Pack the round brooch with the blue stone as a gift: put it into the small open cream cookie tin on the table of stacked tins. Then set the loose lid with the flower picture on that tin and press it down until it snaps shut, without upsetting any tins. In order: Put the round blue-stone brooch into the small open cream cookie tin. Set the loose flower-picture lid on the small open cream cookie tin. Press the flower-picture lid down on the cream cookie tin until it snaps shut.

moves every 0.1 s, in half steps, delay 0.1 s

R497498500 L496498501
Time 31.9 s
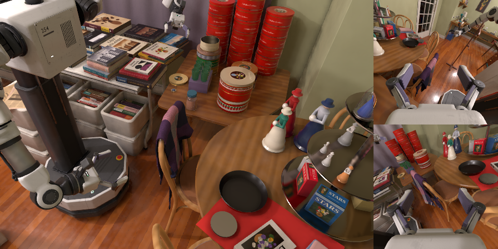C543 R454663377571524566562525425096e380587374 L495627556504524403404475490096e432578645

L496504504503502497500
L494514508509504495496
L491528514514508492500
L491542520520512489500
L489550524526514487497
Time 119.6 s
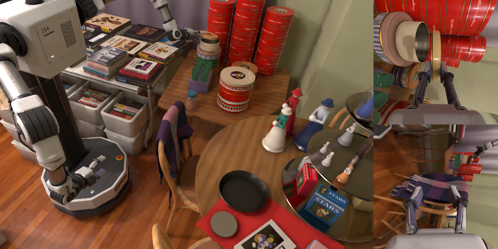C543 R418725425539531587512405529060e396630388 L533668654578521559517402512017e450590633

L504496517500492500500
L500494503
hold
hold
hold
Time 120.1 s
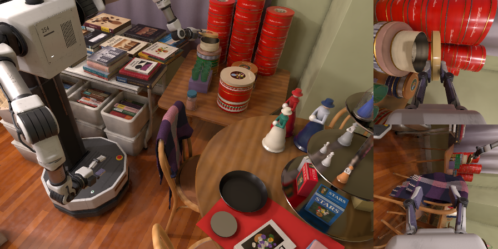C543 R417725425539531587512405529060e396630387 L535668659574521564516402514017e453590630

hold
hold
hold
L496496499
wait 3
L512500507501500498500
L524506515
L524514515
L515518510
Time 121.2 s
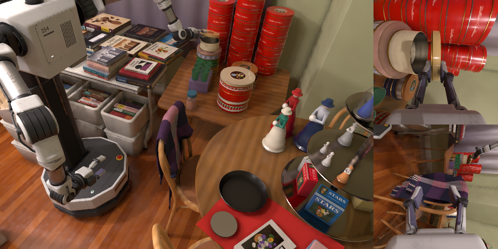C543 R417725425539531587512405529060e396630387 L538669661574520564516402513017e455591627

L506520505
L500520503
L497516500
L497512497
L494506498
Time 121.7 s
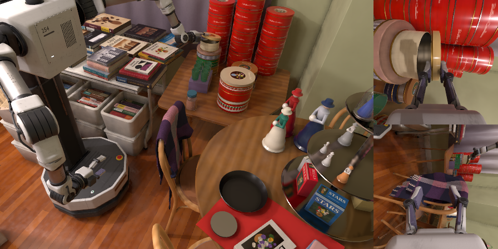C543 R417725425539531587512405529060e396630387 L541675663574520564516402513017e460597622

L491502495
L490498494
L490496494
hold
L495498496500500500515
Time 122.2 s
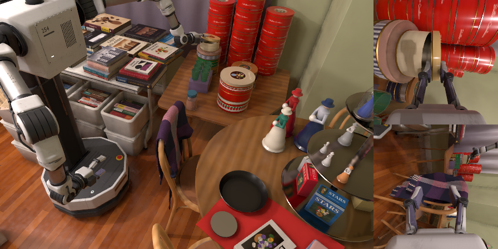C543 R417725425539531587512405529060e396630387 L539676662574521564516402513017e460597622

L497498497500500500507
hold
hold
L496494499500500500508
L496490499494500508500
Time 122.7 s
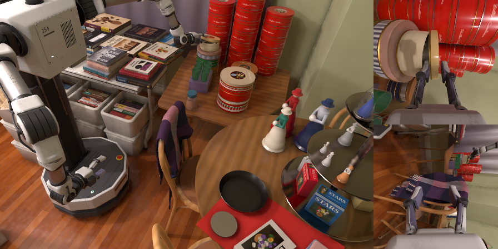C543 R418725425539531587512405529060e396630387 L539677661574521564516402513024e460597622

L496486499487500515511
L494484498483500520500
L493488496483500520504
L493490496482500521500
L492494494481502523500
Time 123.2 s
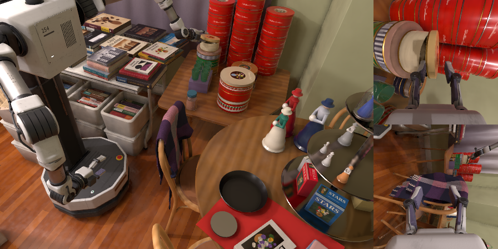C543 R417725425539531587512405529060e396630387 L538674661569539561530408525042e453589630

L492496494482502519500
L494500495487500512500
L494502498491500511500
L494502495494500508505
L489500491
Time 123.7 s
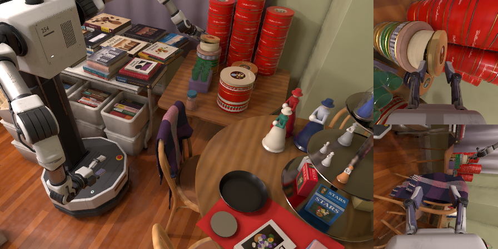C543 R417725425539531587512405529060e396630387 L538675660563555554542416536042e449587633

L485496490499500502500
L485490490500500500497
L486484491500500500493
L490474497
L496466502500500500482
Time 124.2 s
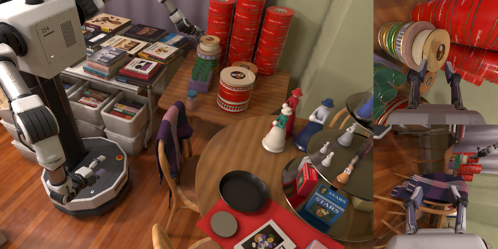C543 R417725425539531587512405529060e396630387 L535674658562557553543418537040e447586635

L508470509
L519482518501500498471
L529500527
L537512534500500500500
L540516536
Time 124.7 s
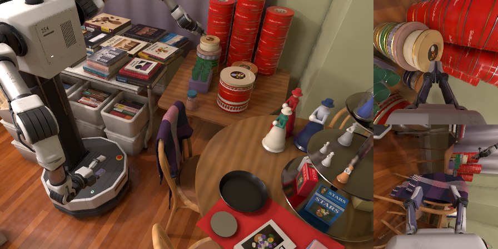C543 R417725425539531587512405529060e396630388 L540670662562557554543418537000e449586633

L540514533
L531510526
L521506518
hold
L500498500
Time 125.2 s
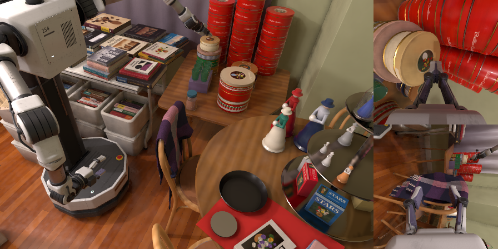C543 R418725425539531587512405529060e396630387 L548674670562557553544418537000e456591626

L496496499
hold
L497500500
L496512502
L496522505
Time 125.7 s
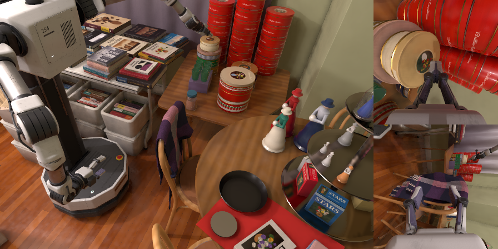C543 R417725425539531587512405529060e396630387 L549675670562557553543418537000e457592625

L495520503
L496512502
L497504497
L495500496
L494502495
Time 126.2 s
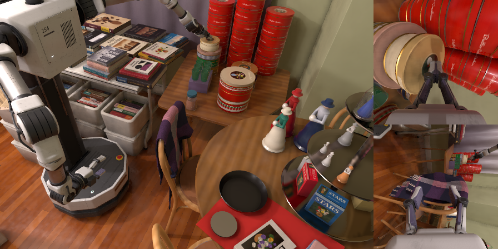C543 R417725425539531587512405529060e396630387 L549679671562557554543418537000e459595623

L494500495
L495500493
L495500493
hold
hold
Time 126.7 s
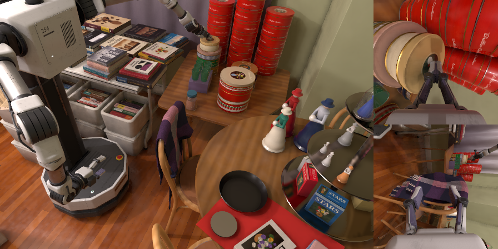C543 R417725425539531587512405529060e396630388 L548679670562557554543418537000e459595623

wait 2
L497500497
L497500495
L497502495
L497506497
L497510497
L497514497
L497516500
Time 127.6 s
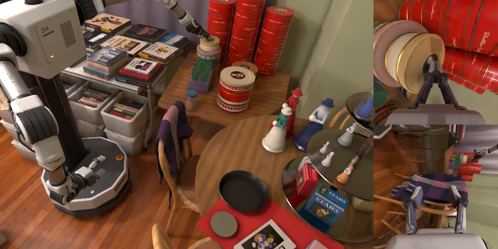C543 R417725425539531587512405529060e396630388 L548679669563556554543417537000e459595622

L497518500
L497520500
L497522500
hold
hold
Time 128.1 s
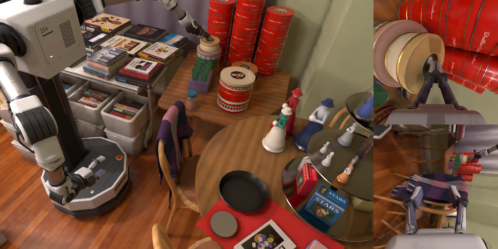C543 R417725424539531587512405529060e396630388 L548679669563555554542417536000e460596622

hold
hold
L497516500
L497510500496500502500
L497502503494498500500
L496492502496498499500
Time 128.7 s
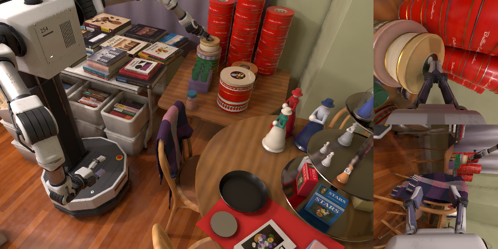C543 R417725425539531587512405529060e396630388 L548679669563556554542417537000e459595622

L496478499495496496500
L494464498497494495525
L485448493496492492500
L476438485496490489540
L467436474496486489531
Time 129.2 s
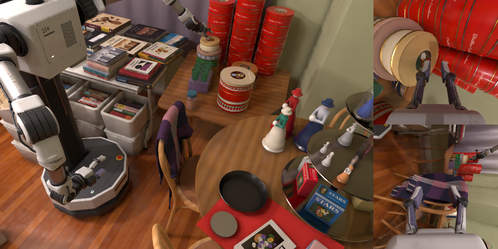C543 R418725425539531587512405529060e396630387 L547671668563554556536416541031e456590626

L457440467498482493539
L447446458498482496500
L439454454501482498524
L439464454502484501500
L445472459502486501500
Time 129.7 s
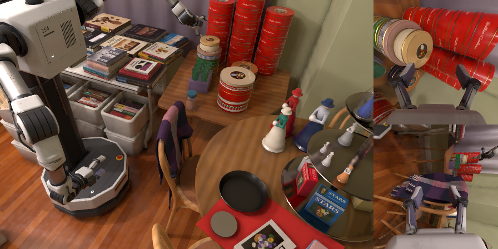C543 R417725425539531587512405529060e396630387 L535658658557552564525415547090e444580636

L456482468502490501500
L468488479502494501500
L483494489
L493496496502498501500
hold
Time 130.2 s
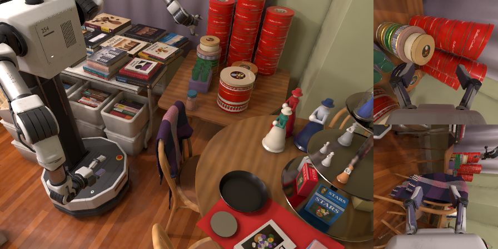C543 R417725425539531587512405529060e396630388 L527655652552553567523415548090e440578639

hold
hold
hold
hold
hold
